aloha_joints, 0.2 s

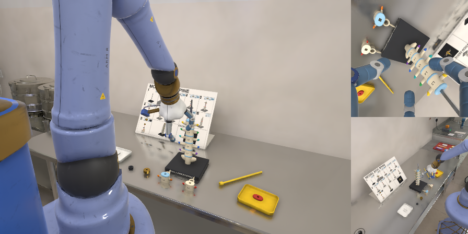R joints -26 -4 -46 135 -3 20 -2, 433 -134 213, 44 -13 -89, 86 -24 46, 65, tips 0 -41 147, 35 21 146, -35 20 147. Torso joints 530. Base. Camera -270 -190 525, 93 8 -35, 10 -99 4
[-0.456, -0.073, -0.802, 2.364, -0.046, 0.355, -0.041, 0.46, 0.000, -0.041, 0.147, 0.035, 0.021, 0.146, -0.035, 0.020, 0.147, 0.530, 0.000, 0.000, 0.000]

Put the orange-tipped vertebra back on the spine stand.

[-0.465, 0.052, -0.816, 2.337, 0.120, 0.456, -0.148, 0.46, 0.000, -0.041, 0.147, 0.036, 0.021, 0.146, -0.035, 0.020, 0.147, 0.530, 0.000, 0.000, 0.000]
